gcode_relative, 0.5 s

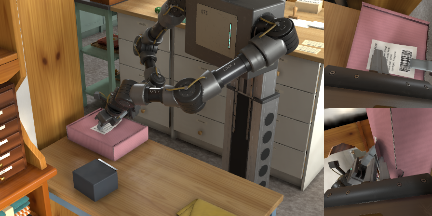R 436 -258 85, 95 24 -21, -20 -5 -98, 9. L 522 -241 81, 13 -59 -80, -97 -23 0, 0. Base. Camera 1425 1277 1109, -55 -68 -47, -78 63 0

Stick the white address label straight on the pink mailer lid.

T1 G91 G1 X-14.4 Y-3.9 Z4.8 A0.0 B0.0 C0.0 S9.3
